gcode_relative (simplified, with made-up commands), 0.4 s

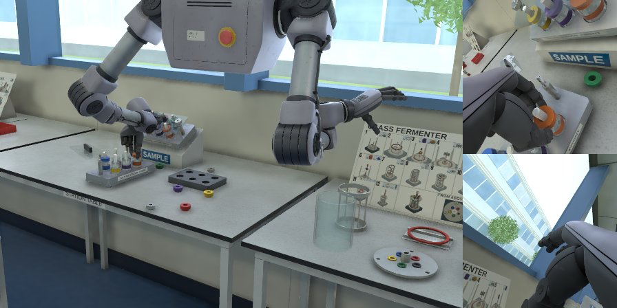R 323 -379 1152, 61 -61 -50, 35 -35 87, 96, tips 15 -12 123, 26 105 124, 5 106 125, -16 106 122, -40 102 103. L 323 546 887, 0 0 -100, -61 -80 0, 29, tips 14 -24 124, 23 -70 126, 5 -66 125, -12 -43 56, -28 -40 51. Base. Camera -1190 -620 1425, 86 43 -27, 45 -89 3

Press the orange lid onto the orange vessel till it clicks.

T2 G91 G1 X0.0 Y0.0 Z0.0 A0.0 B0.0 C0.0 S36.0
T2 M100 (thumb) 0.0 7.2 0.3
T2 M100 (index) 0.2 -5.9 1.1
T2 M100 (middle) 0.0 -5.6 0.2
